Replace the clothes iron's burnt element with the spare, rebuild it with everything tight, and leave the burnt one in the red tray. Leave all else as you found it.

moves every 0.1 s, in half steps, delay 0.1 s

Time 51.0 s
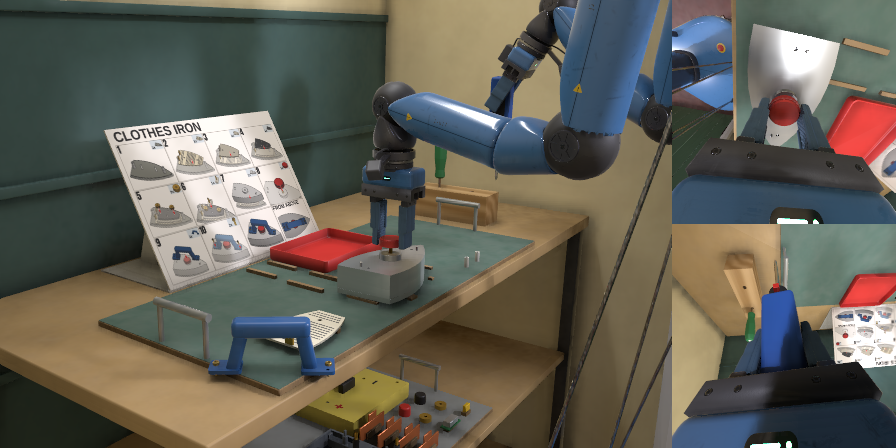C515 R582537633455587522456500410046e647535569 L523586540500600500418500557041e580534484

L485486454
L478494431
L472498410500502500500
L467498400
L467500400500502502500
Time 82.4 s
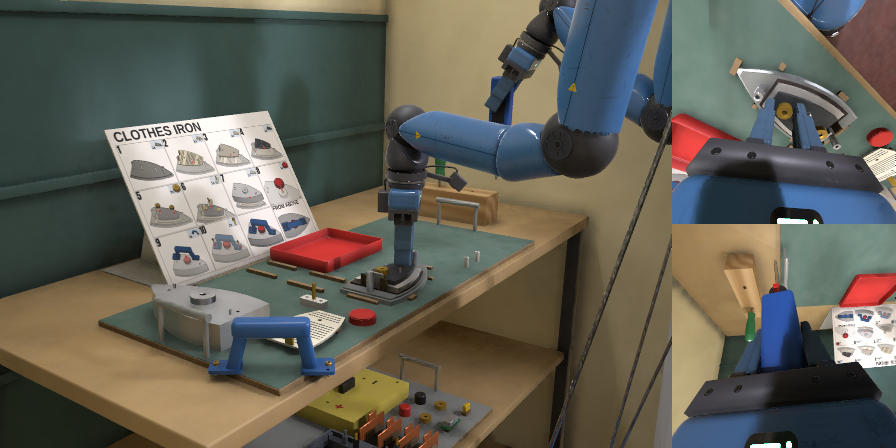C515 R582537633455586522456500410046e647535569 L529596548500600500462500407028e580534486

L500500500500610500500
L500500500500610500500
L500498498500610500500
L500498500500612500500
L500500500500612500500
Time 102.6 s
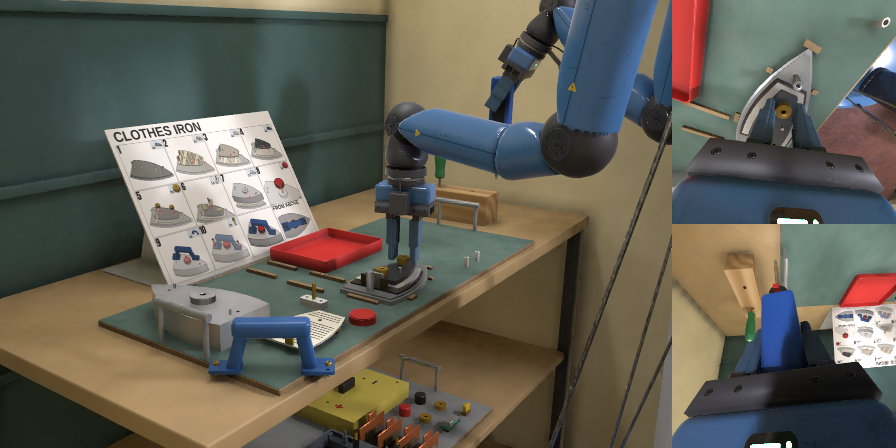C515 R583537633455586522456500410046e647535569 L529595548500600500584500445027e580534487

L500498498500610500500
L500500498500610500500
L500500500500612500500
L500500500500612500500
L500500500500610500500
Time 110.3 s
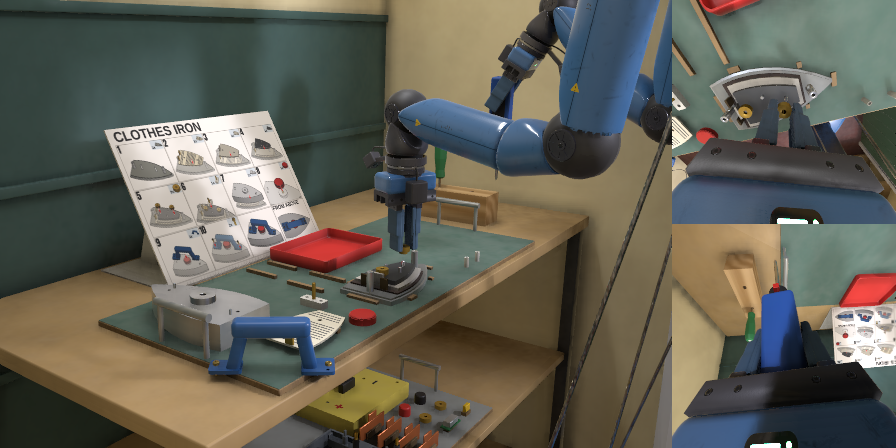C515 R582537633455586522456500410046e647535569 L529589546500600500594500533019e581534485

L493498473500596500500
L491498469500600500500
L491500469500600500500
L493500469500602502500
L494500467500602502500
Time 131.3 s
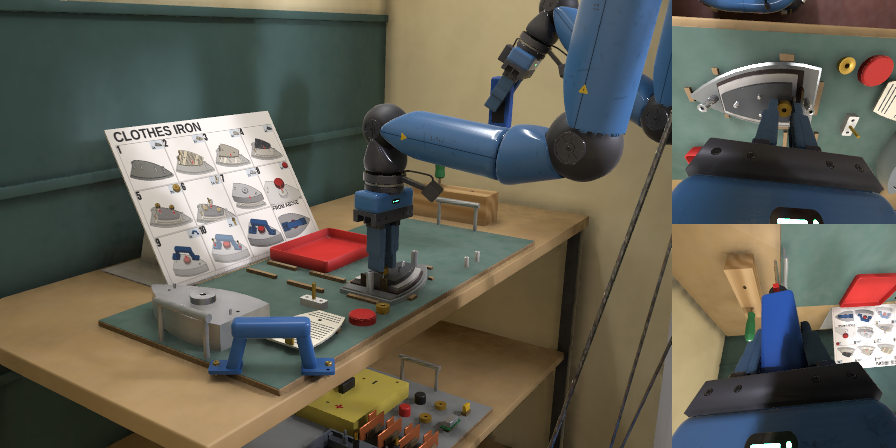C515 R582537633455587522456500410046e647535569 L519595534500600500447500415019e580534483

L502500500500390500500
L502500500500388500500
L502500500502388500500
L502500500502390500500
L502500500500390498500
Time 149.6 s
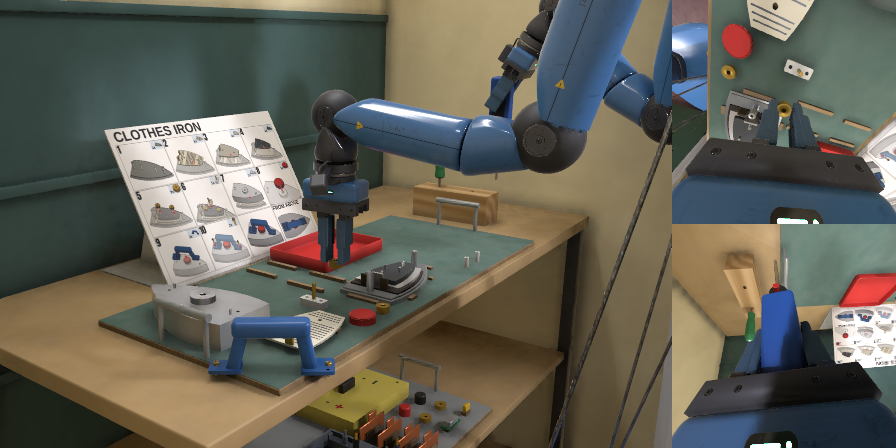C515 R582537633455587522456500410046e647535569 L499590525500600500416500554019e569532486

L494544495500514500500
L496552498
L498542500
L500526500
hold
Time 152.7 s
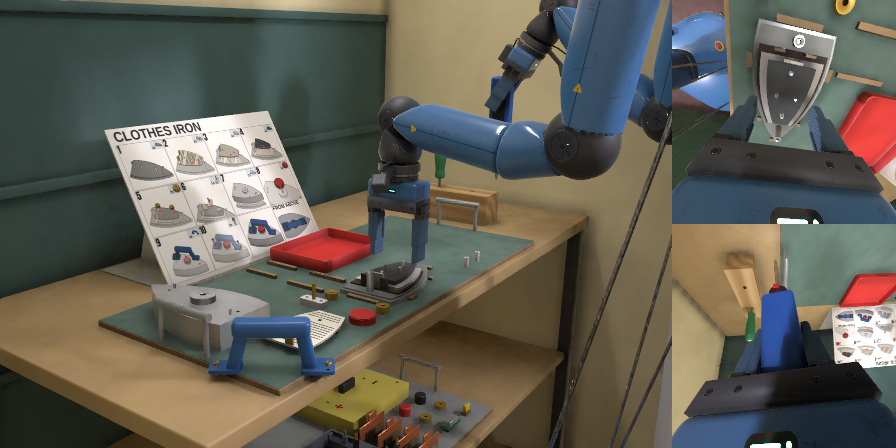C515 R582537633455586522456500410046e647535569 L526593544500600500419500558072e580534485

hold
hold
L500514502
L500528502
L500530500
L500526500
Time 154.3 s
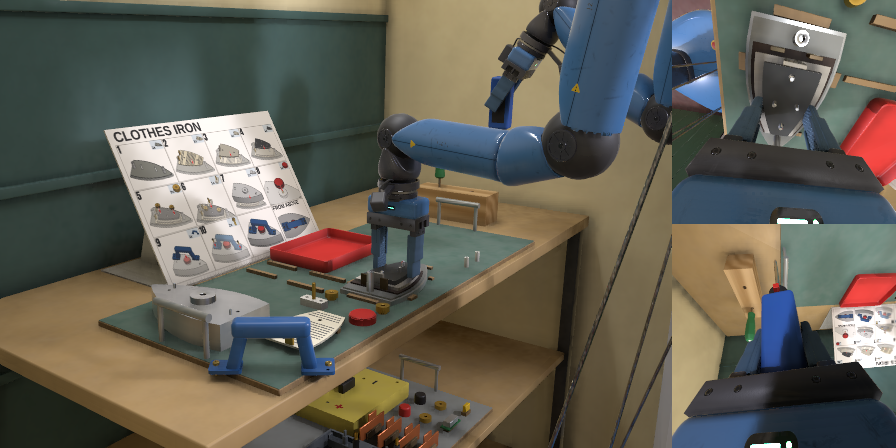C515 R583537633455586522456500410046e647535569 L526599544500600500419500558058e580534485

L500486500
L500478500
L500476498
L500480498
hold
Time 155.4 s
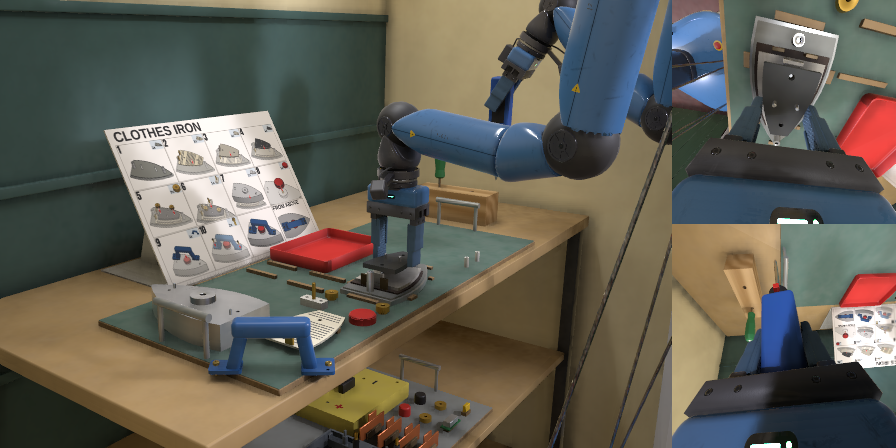C515 R582537633455587522456500410046e647535569 L525593544500600500419500558058e580534485

L452480477
L427488468
L410494460
L403500453
L403500451
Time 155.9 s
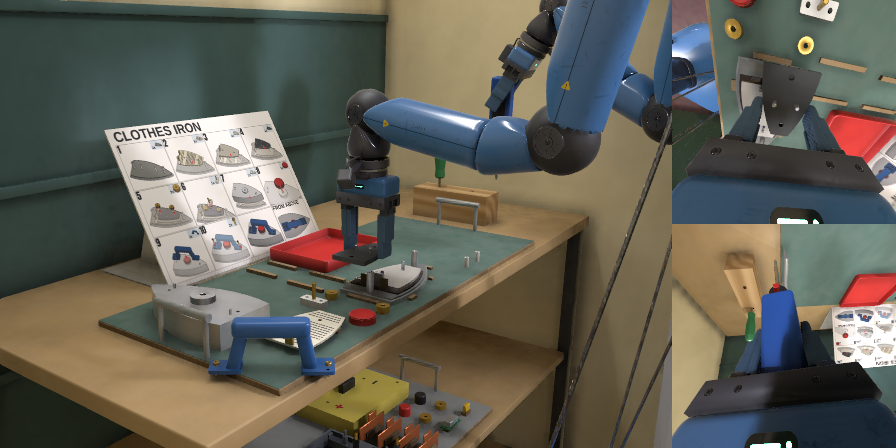C515 R582537633455586522456500410046e647535569 L507589536501600500419500558058e570532489

L401498451
L401496453
L406496457500502502500
L416502462
L435520473
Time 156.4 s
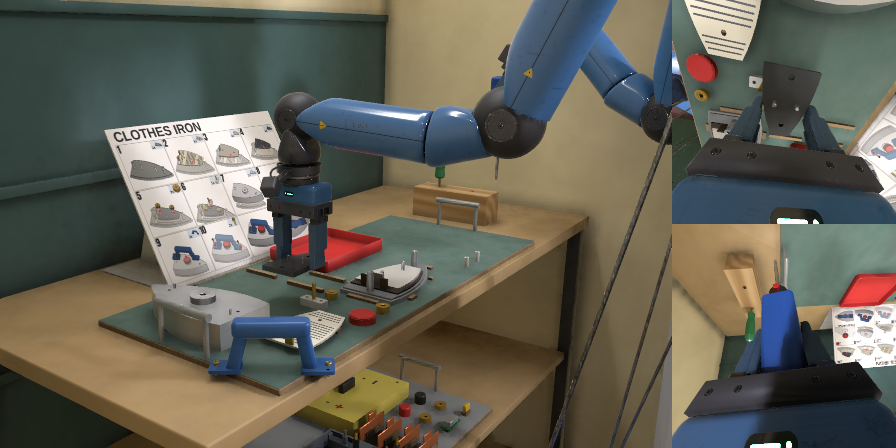C515 R582537633455586522456500410046e647535569 L480590523501600500419500559058e552526491

L456538481
L479550490
L494554497
L502542500
L502524500
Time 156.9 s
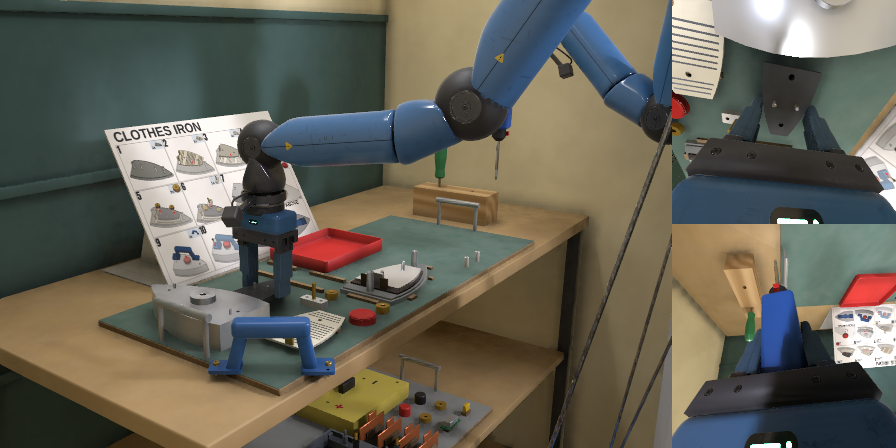C515 R582537633455587522456500410046e647535569 L472602519500600500419500559058e544522492

L502512500
hold
hold
hold
L502504500500500500514
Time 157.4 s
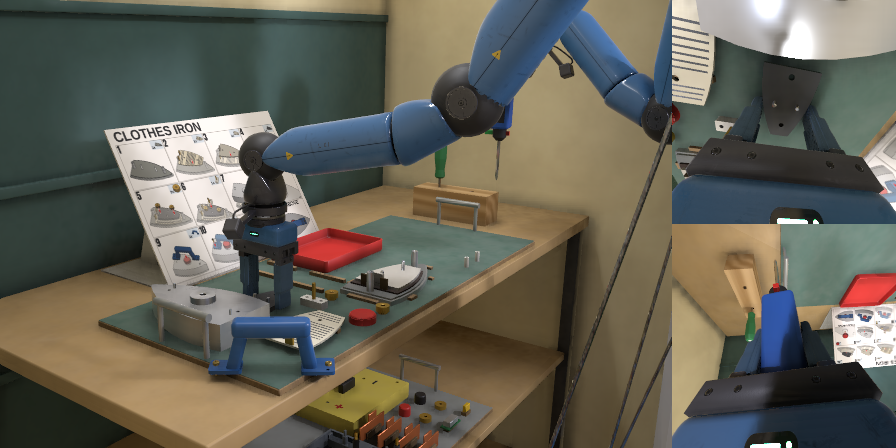C515 R583537633455586522456500410046e647535569 L472604519500600500419500559058e543521493

hold
hold
hold
L500498500
L500486500
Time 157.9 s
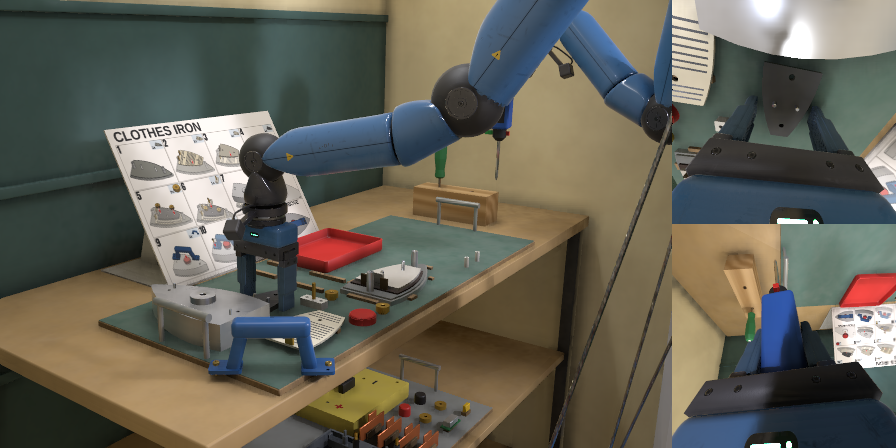C515 R582537633455587522456500410046e647535569 L472604519500600500419500559072e544521493

L500468500
L502448498
L506440501500500500522
L517450508
L534468516
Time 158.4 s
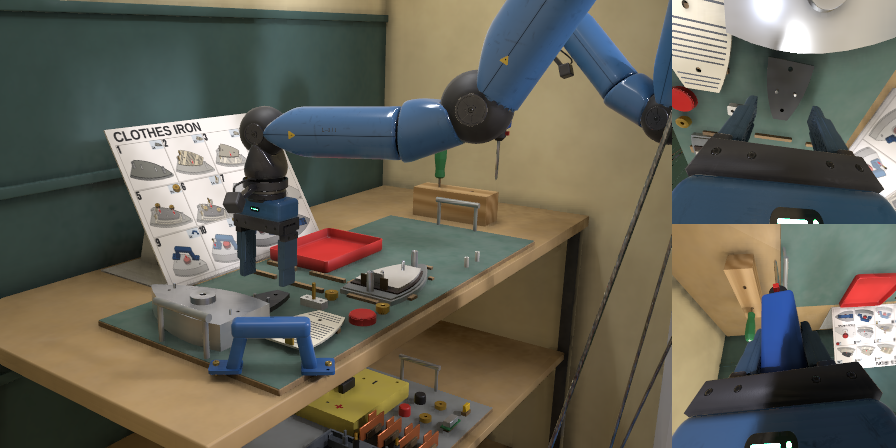C515 R582537633455586522456500410046e647535569 L474592520500600500419500559079e548524492

L557484527
L578494537
L590498542
L594500543
L596500541
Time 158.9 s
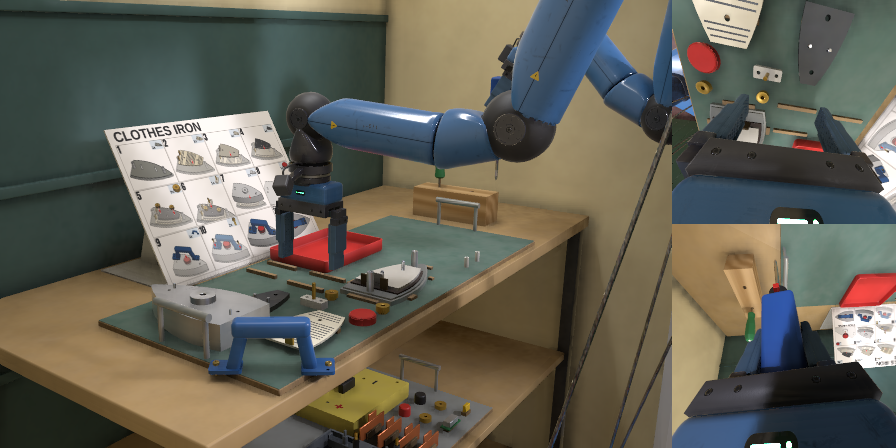C515 R582537633455587522456500410046e647535569 L494590530499600500419500559094e564530490

L596500541
L594500543500498498500
L592500542
L582500539
L569504532
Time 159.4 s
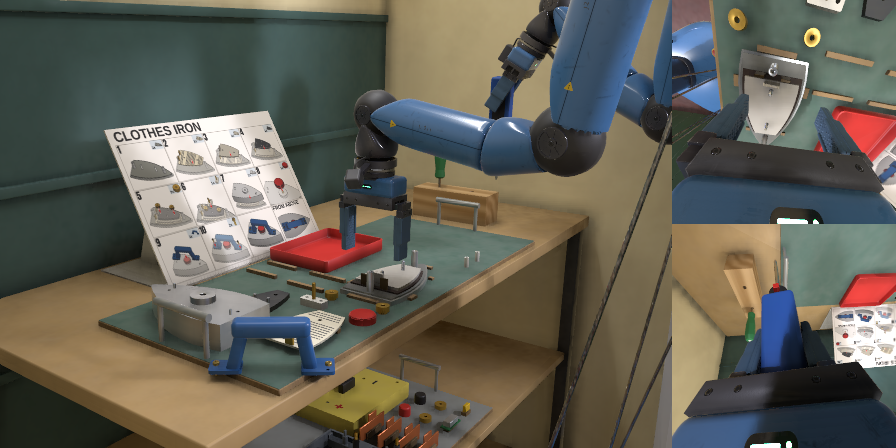C515 R582537633455587522456500410046e647535569 L520590541500600500419500558094e578534486

L544514519
L519520508
L506514503
hold
L500500500
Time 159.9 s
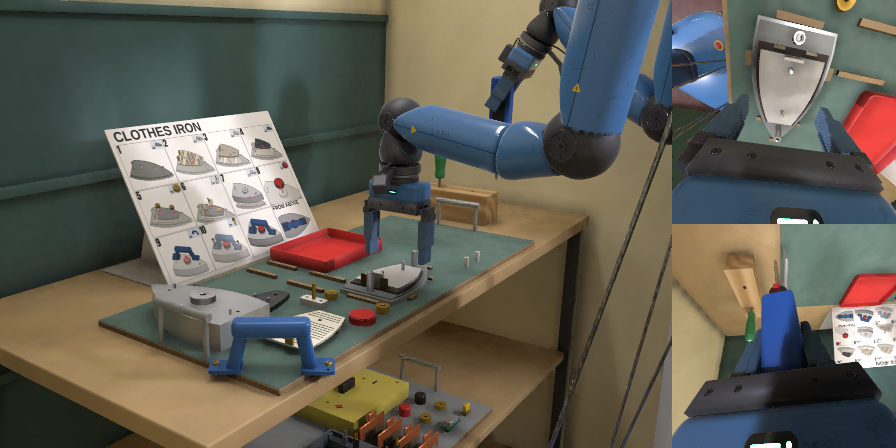C515 R582537633455587522456500410046e647535569 L526593544500600500419500558094e580534485

hold
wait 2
L500516498
L500534498
L500536500
L502528500
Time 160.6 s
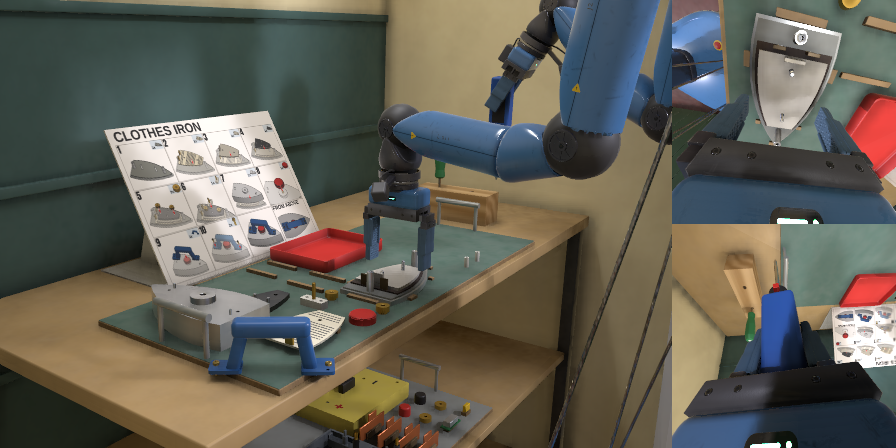C515 R582537633455587522456500410046e647535569 L526598544500600500419501558094e580534485

L502514500
hold
L500500500
L500500498500500500460
L500500498500500500460
L500498500500500500460
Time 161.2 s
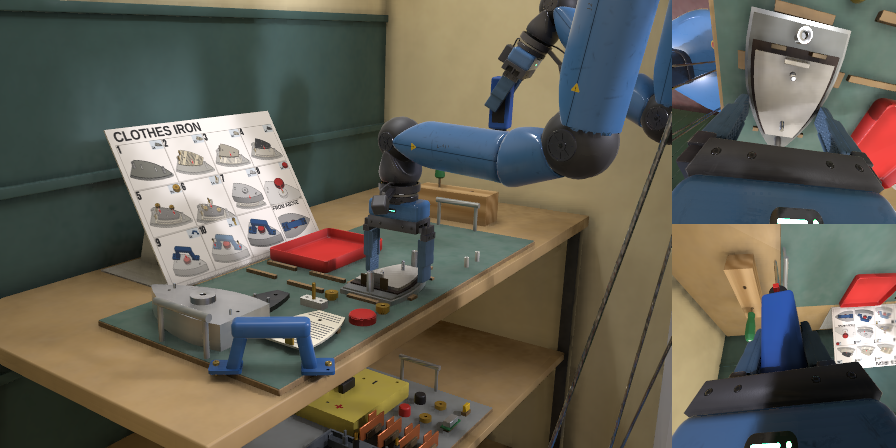C515 R582537633455586522456500410046e647535569 L526601544500600500419500558094e580534485

hold
L500500500500500500460
L500500500500500500490
L500498500500500502490
L500490498500500500490
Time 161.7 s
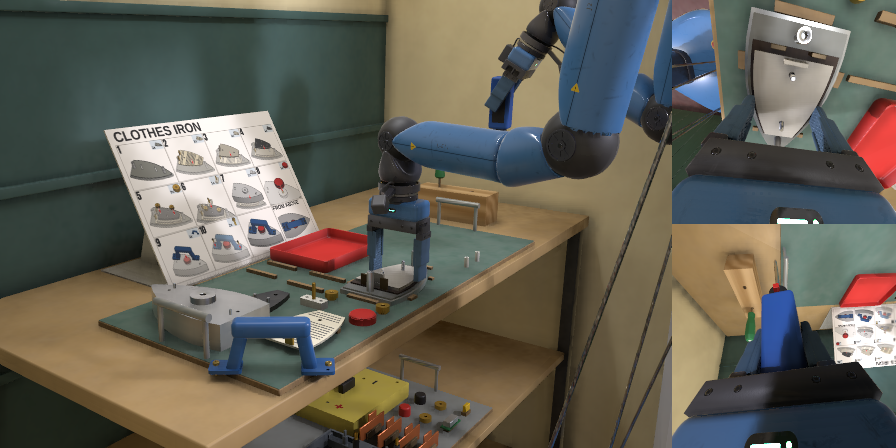C515 R583537633455586522456500410046e647535569 L526601544500600500419500558078e580534485

L500480498
L500474500
L502472500
L502482500
hold
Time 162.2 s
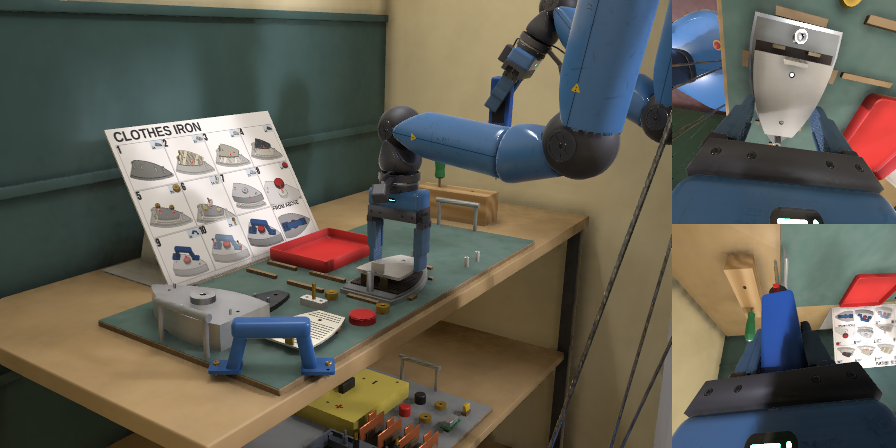C515 R582537633455586522456500410046e647535569 L526595544500600500419500558078e580534485

hold
hold
hold
L500484500
L501468506
L511470525
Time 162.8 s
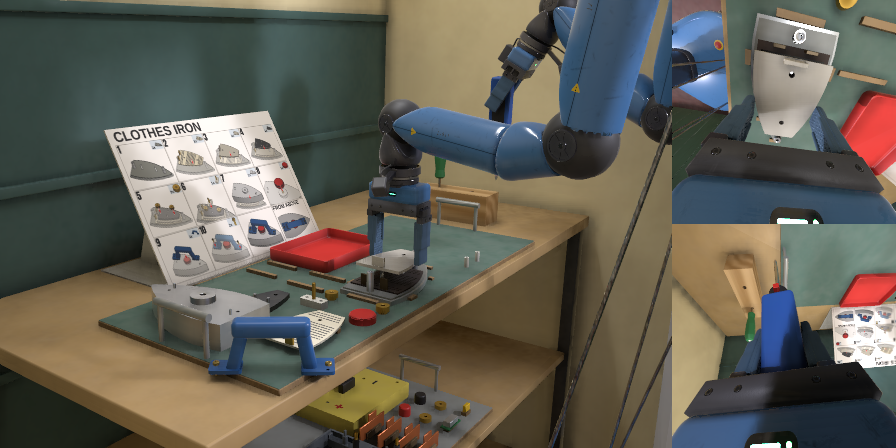C515 R582537633455586522456500410046e647535569 L526591545500600500419500558078e580534486

L523480549
L534490572
L542496589
L547496598502502500500
L547498598
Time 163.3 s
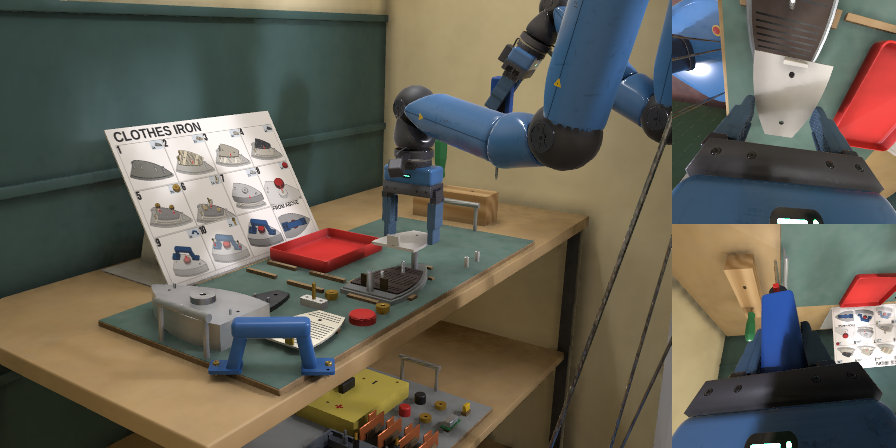C515 R582537633455587522456500410046e647535569 L536589565500600499419500559078e577532496

L546500592
L539502581
L527520561
L517540542
L508552521
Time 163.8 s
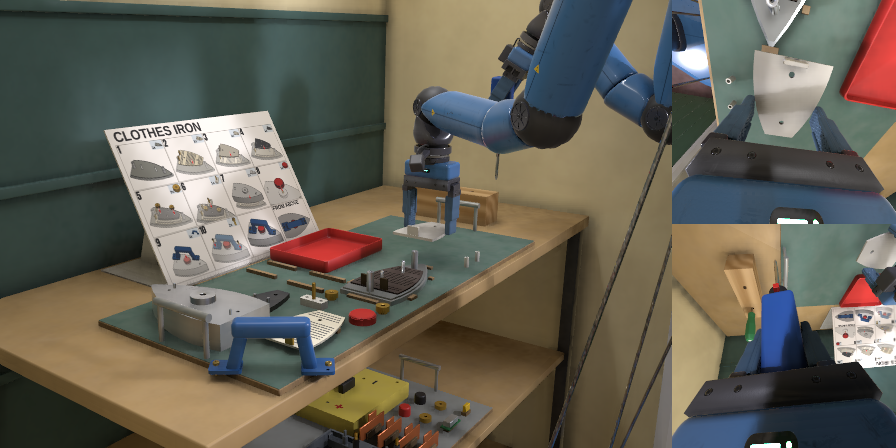C515 R583537633455586522456500410046e647535569 L545594585500600500419500559078e575527511

L501554506
L500544500
L500528498
L500514498
hold
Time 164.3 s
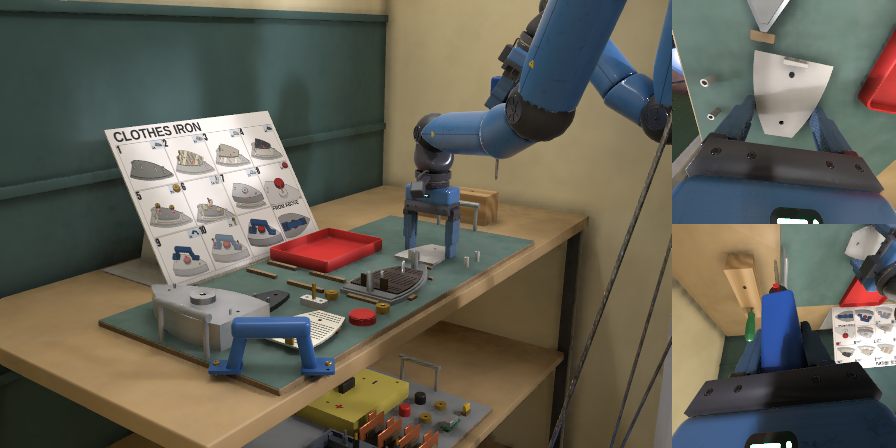C515 R582537633455587522456500410046e647535569 L546604586500600500419500559078e574526513

hold
L500500498500500500516
hold
hold
hold
hold
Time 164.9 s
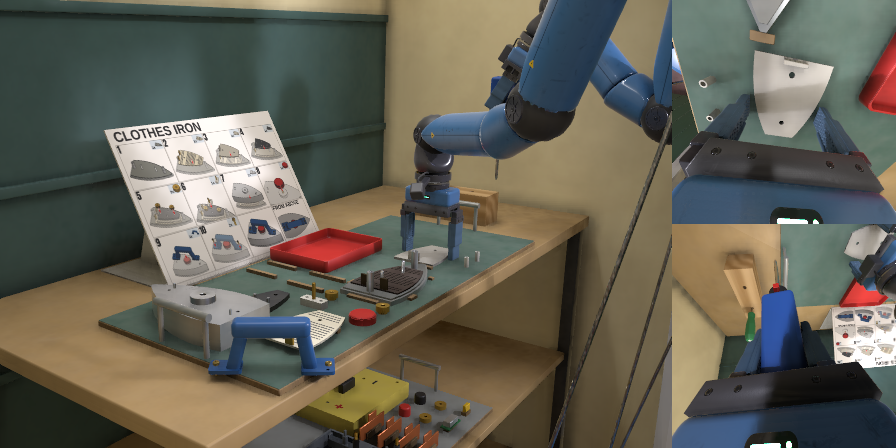C515 R582537633455587522456500410046e647535569 L546604586500600500419500559094e574526513

hold
L500496500
L500482500
L500466500
L500450500
L498440498500500500477
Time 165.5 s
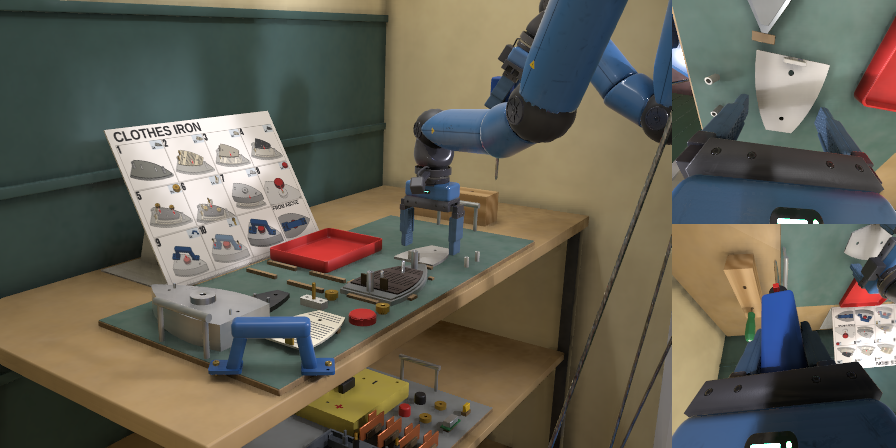C515 R582537633455587522456500410046e647535569 L545599586500600500419500559094e574526512

L490450483
L482468466
L472486441
L462496421
L458500411
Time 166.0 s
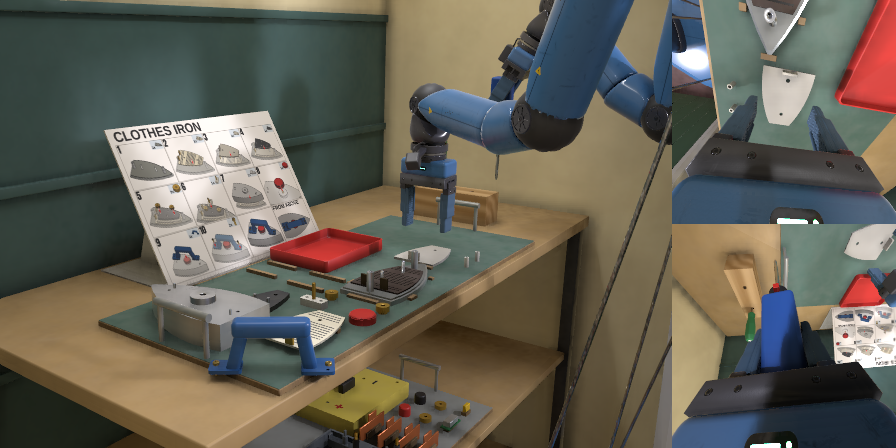C515 R582537633455586522456500410046e647535569 L540589576500600500419500559071e575530502

L454500406
L450502404
L448504404
L448504404498498502500
L450502406
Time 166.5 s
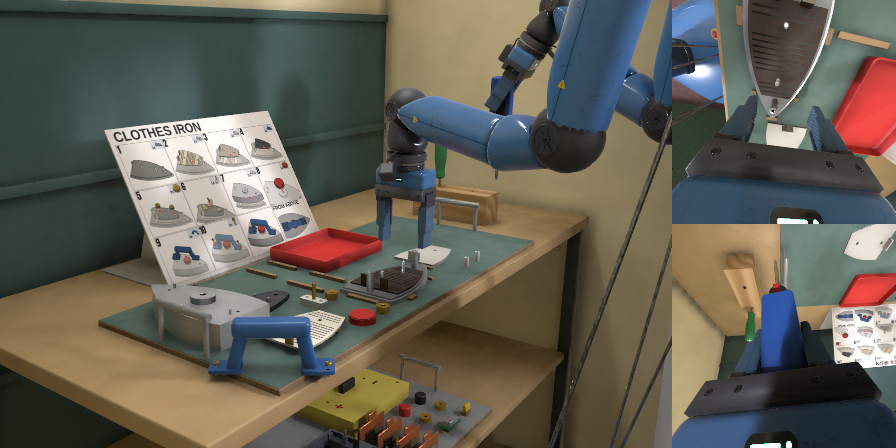C515 R582537633455586522456500410046e647535569 L527590550500600501419500559071e578534487

L455502416
L462504429
L472504449
L481500468
L492498485
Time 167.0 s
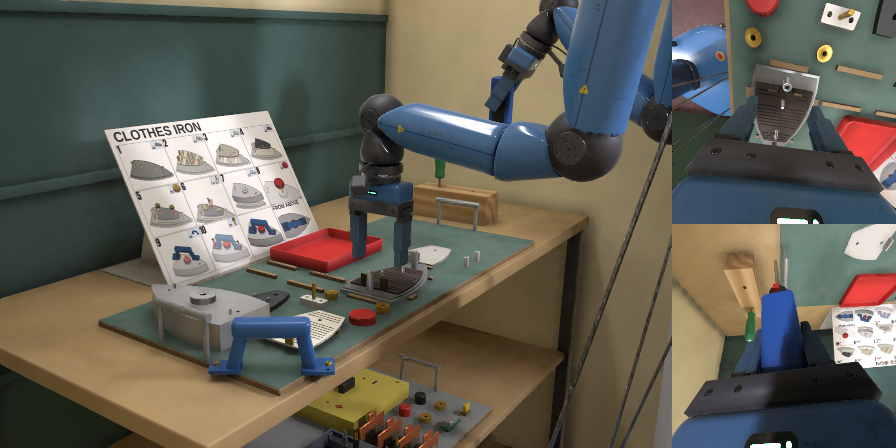C515 R582537633455586522456500410046e647535569 L516591531500600500419500558071e580534482

L498500496500500500500
hold
hold
L500518498
L500538498
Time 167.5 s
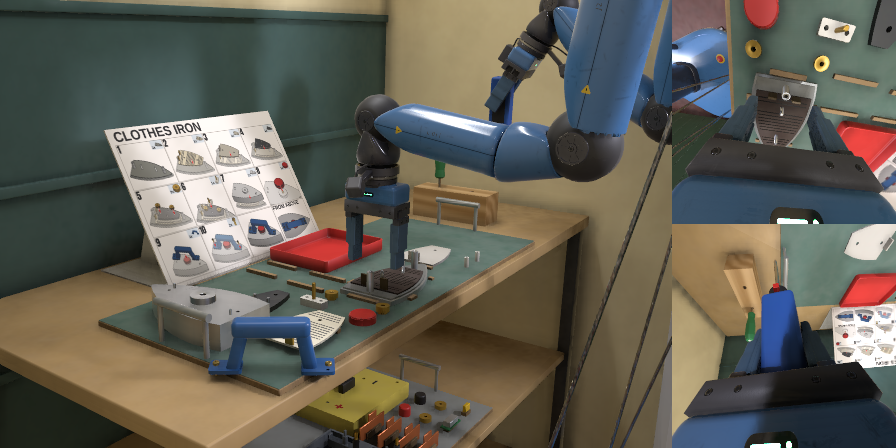C515 R583537633455586522456500410046e647535569 L516592530500600500419500559071e580534482

L500542498
L500534500
L500520500
hold
hold
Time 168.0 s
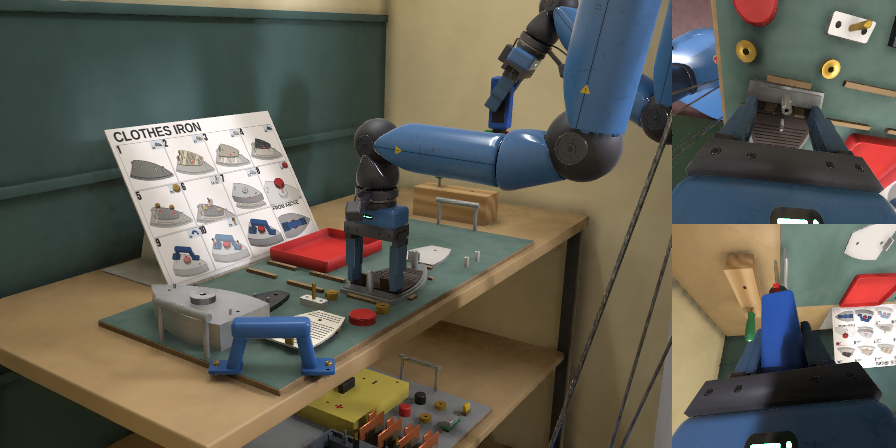C515 R582537633455587522456500410046e647535569 L516600530500600500419500558071e580534482

L502498500500500500460
L502500500500500500460
L500500500500500500460
hold
L500498500500500500460
L500500498500500500460
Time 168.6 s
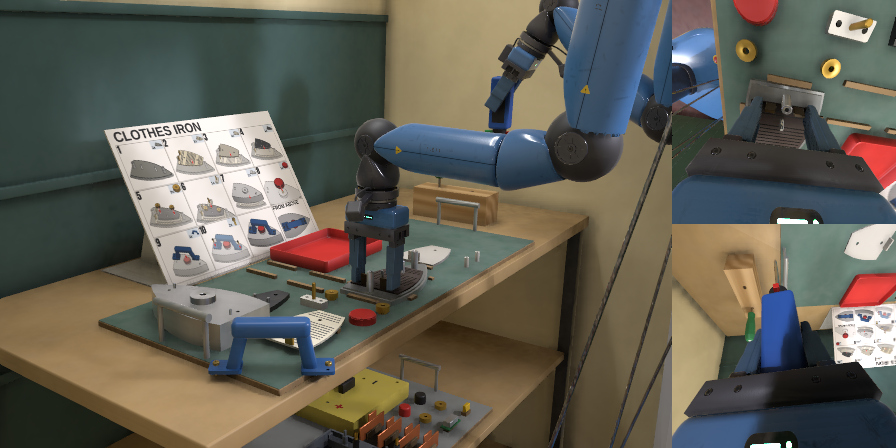C515 R582537633455587522456500410046e647535569 L516600530500600500419500558051e580534482

L500498498500500500490
L500486498500500500490
L500474500500500500490
L502470498
L502472498
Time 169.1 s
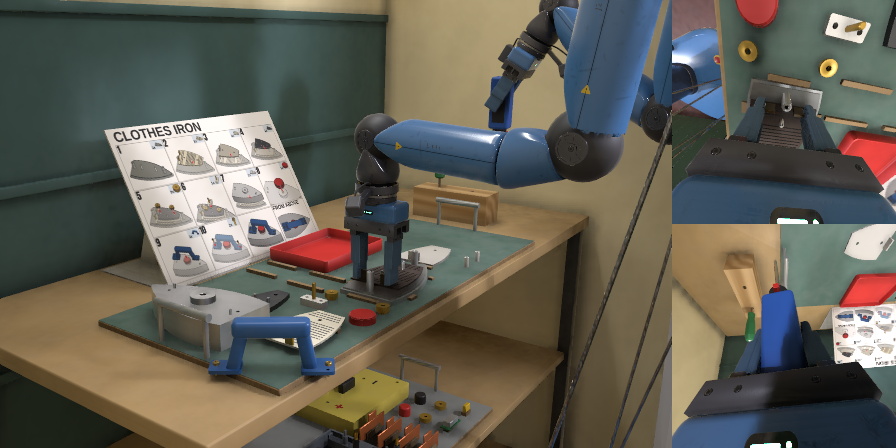C515 R582537633455587522456500410046e647535569 L516596530500600500419500559051e580534482

L500482498
hold
hold
hold
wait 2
R502500498 L502498500
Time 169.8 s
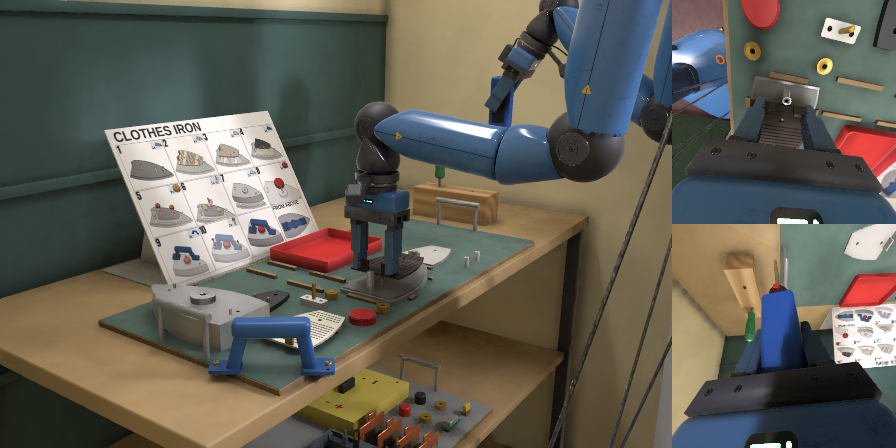C515 R582537633455587522456500410046e647535569 L516593530500600500419500559051e580534482

R502508498e500510500 Le502510500
R500518500e500522502 L500498500e500522500
R500522500e498528502 Le500528500
R500520500e500524502 L500498500e500524500
R500514500e500518500 L500500500e500518500
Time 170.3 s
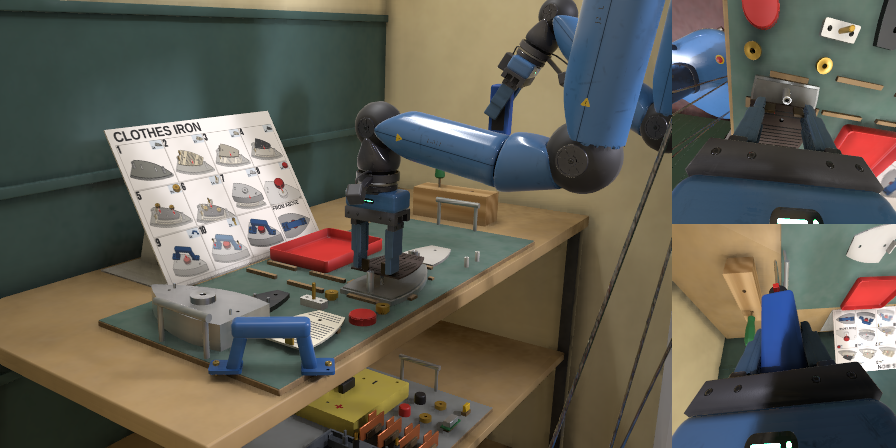C515 R582543633455586522456500410046e648540569 L516593530500600500419500559051e580539482

R502506498e500510500 Le500510500
hold
hold
hold
R500498500
L500498500
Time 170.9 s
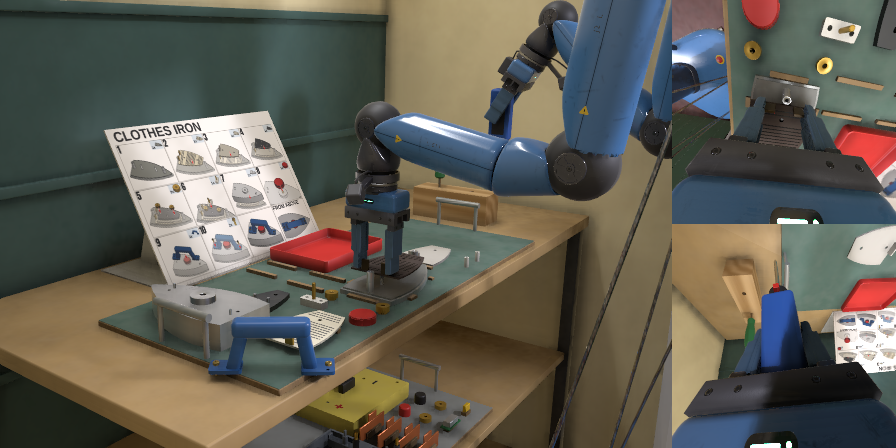C515 R583544633455586522456500410046e647541569 L516593530500600500419500559051e580541482

L500486500
L500474502
L492472515
L480476532
L466486549
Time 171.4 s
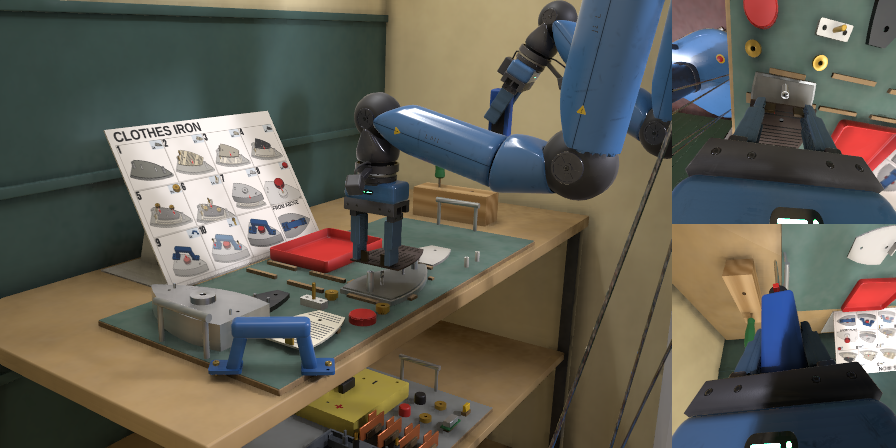C515 R583543633455586522456500410046e647541569 L515589532500600500419500559051e577540485

L455494563
L448498573
L445498578
L447496581
L447496581
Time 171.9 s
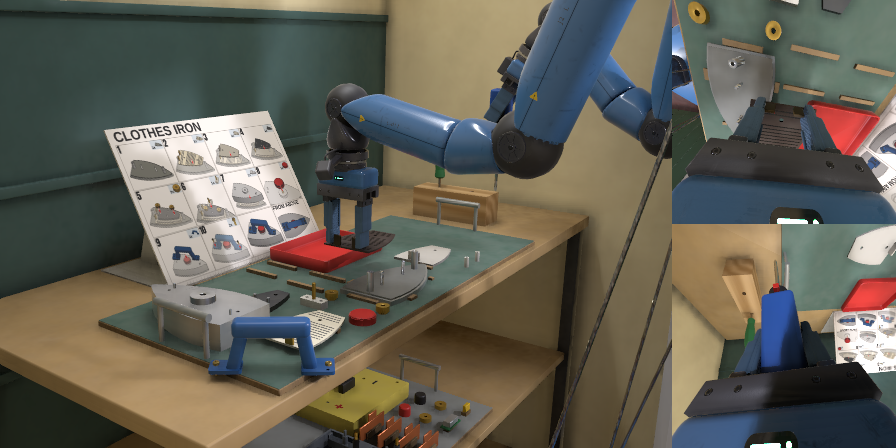C515 R582544633455587522456500410046e647541569 L503588549501600499419501558051e563535497

L449498579
L451498575502502502500
L461508562
L473520545502500500500
L485526523
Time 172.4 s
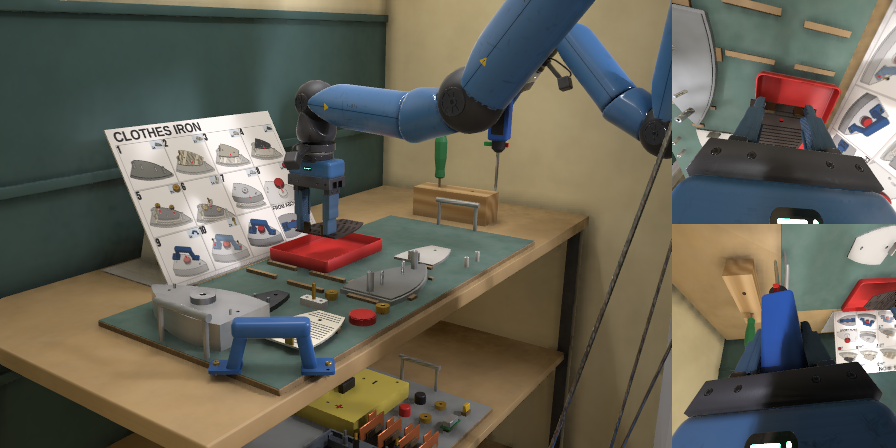C515 R582544633455587522456500410046e647541569 L489589571500600499419501559051e545519517

L495522508
L500514500
hold
hold
hold
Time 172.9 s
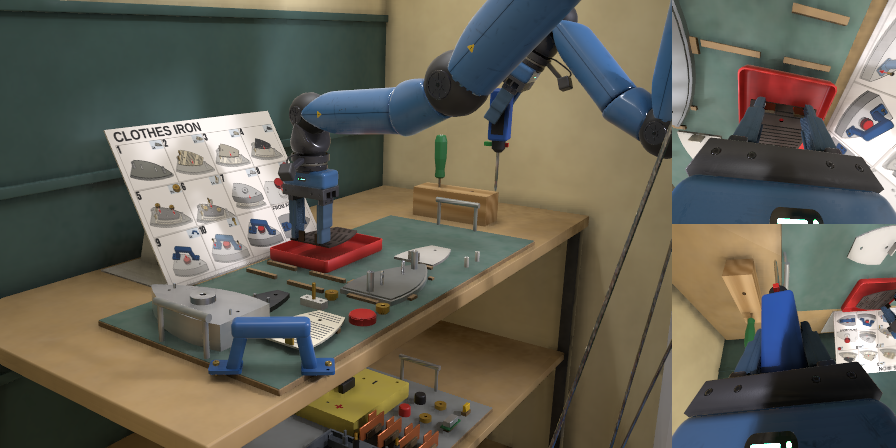C515 R583544633455586522456500410046e647541569 L488593573500600500419500559051e544517519

L500512502
L500526502
L500528502
L500526502
L500522502
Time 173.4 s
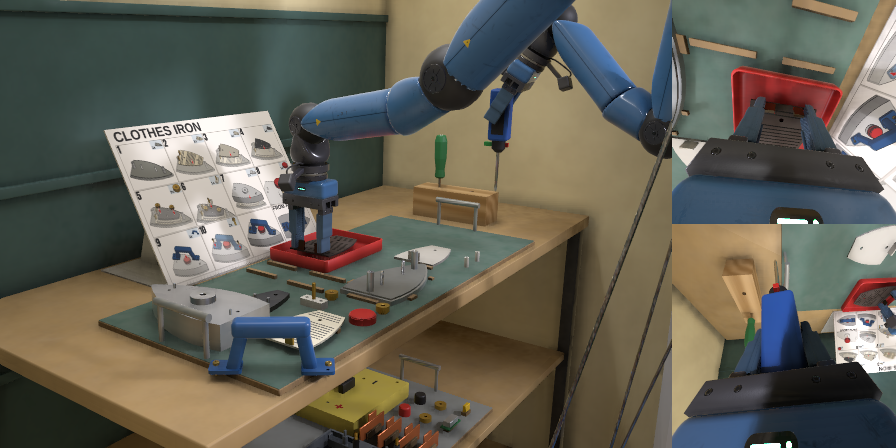C515 R582544633455587522456500410046e647541569 L487600574500600500419500559051e542514521

L500514502
L500506500
L500500500
hold
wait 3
L500502500
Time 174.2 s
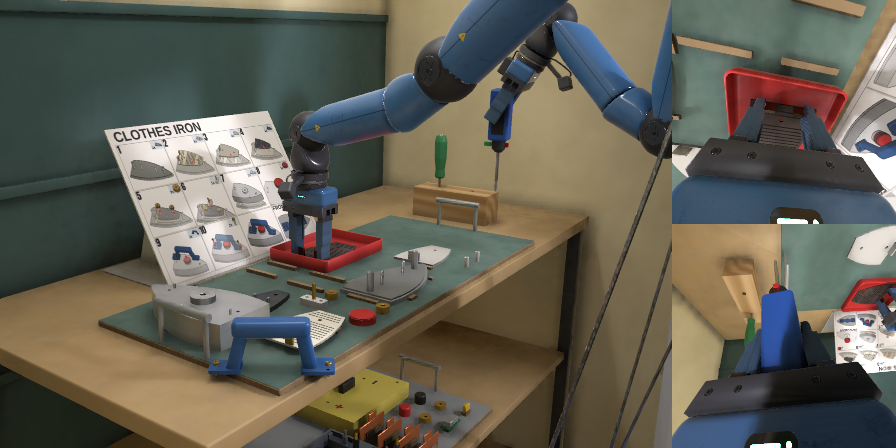C515 R583544633455587522456500410046e647541569 L487602574500600500419500559051e541513522

hold
hold
hold
L500502498500500500520
hold
hold
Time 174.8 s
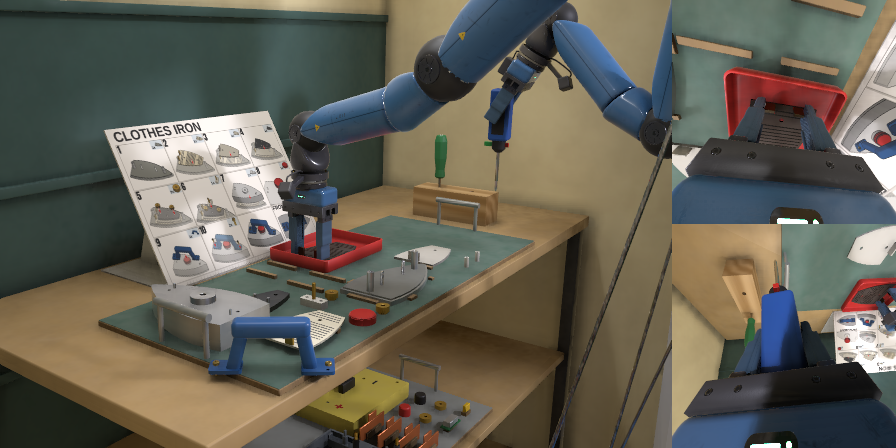C515 R583544633455586522456500410046e647541569 L487602574500600500419500559052e540512522

hold
L500500500
hold
L500490500
L500476500
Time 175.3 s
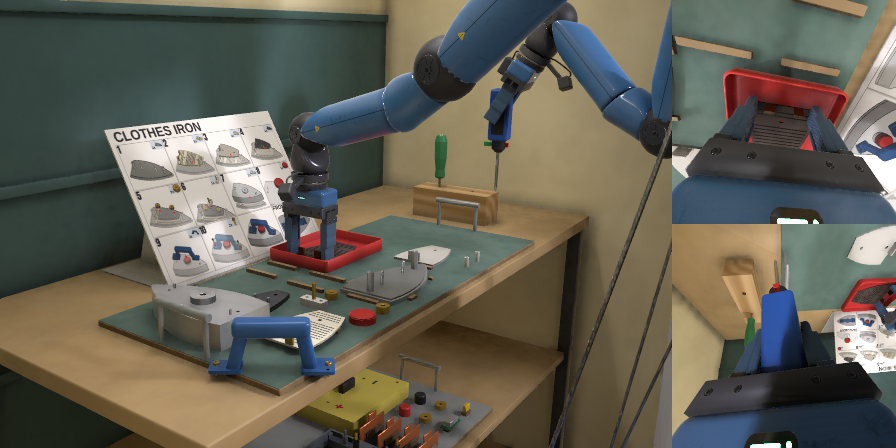C515 R582544633455587522456500410046e647541569 L487601574500600500419500559071e541513522

L500462496
L501452492
L501458476500500500523
L504476450
L506490426
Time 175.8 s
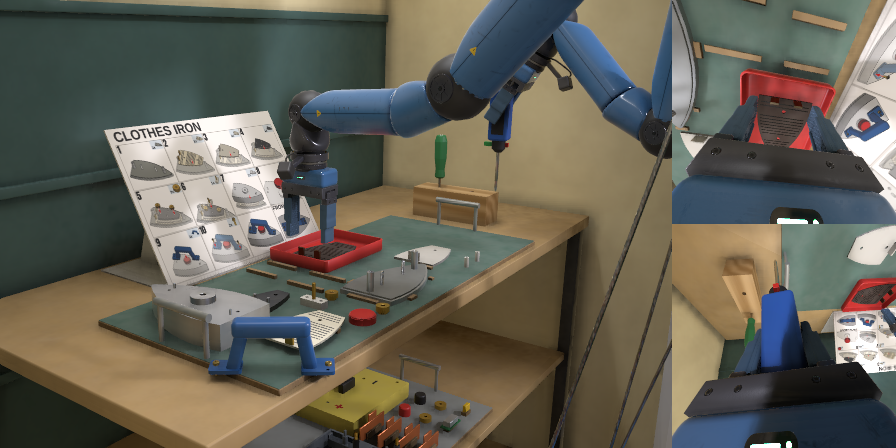C515 R583544633455587522456500410046e647541569 L487592568500600500419500559071e546521515

L508494408
L510496396
L510500392
L510502392
L508502392
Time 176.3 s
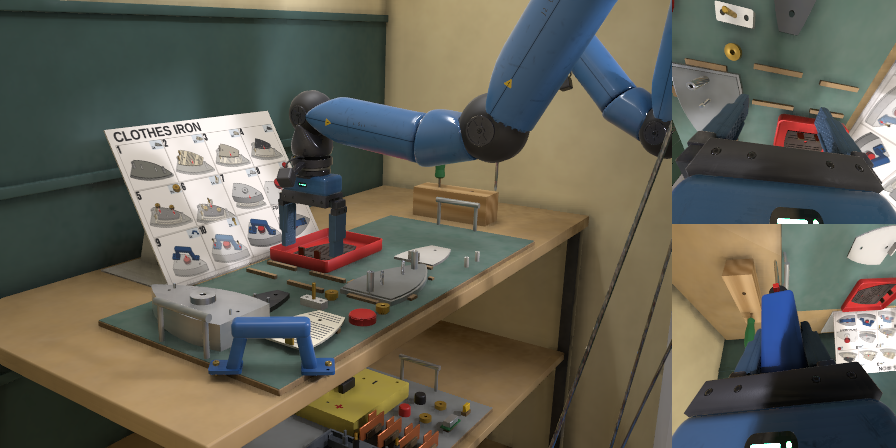C515 R583544633455586522456500410046e647541569 L490591541500600501419500559094e557533497

L506502392
L506500390
L506500392
L508500394
L507500400
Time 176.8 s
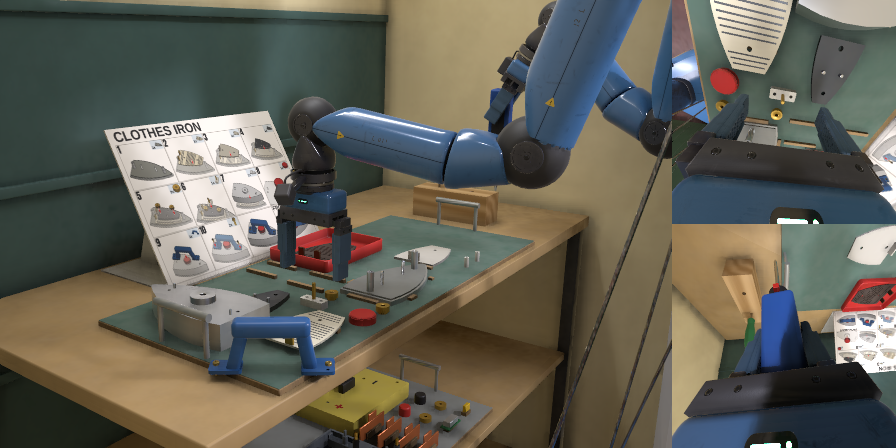C515 R583544633455586522456500410046e647541569 L491591511500600501419500559094e566538484

L506500408
L504512426
L504532450
L503540472
L502538486
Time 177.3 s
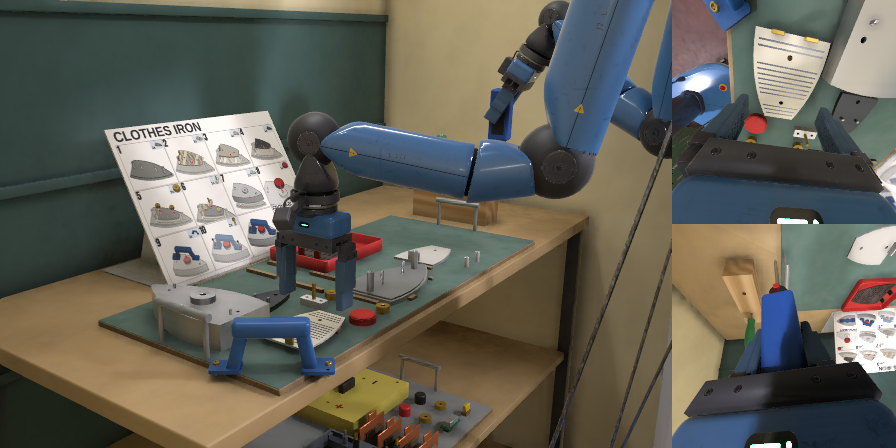C515 R583544633455586522456500410046e647541569 L492596494500600500419500559094e571539479

L500526496
hold
hold
hold
hold
L500500500
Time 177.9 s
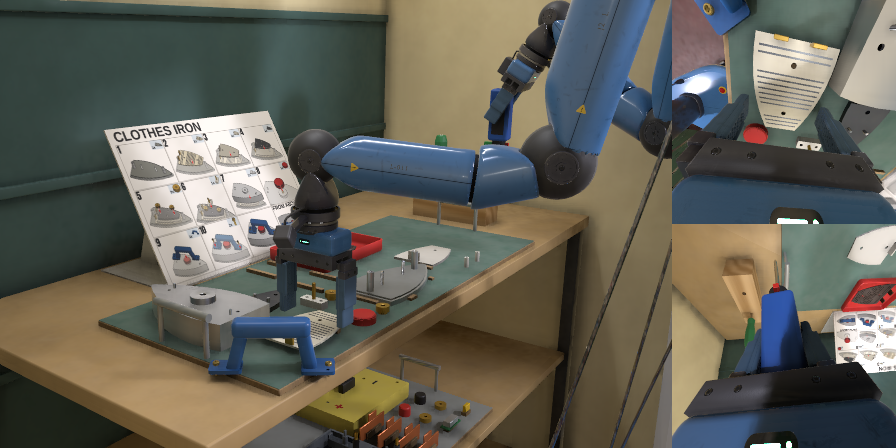C515 R583544633455586522456500410046e647541569 L492600494500600500419500559094e571539479

R500492498e500494500 L500502500e500494500
R500482498e500484500 Le500484500
R500474500e500476500 Le500476500
R502472500e500474500 Le498472500
R502476498e502476498 L500498500e500476500
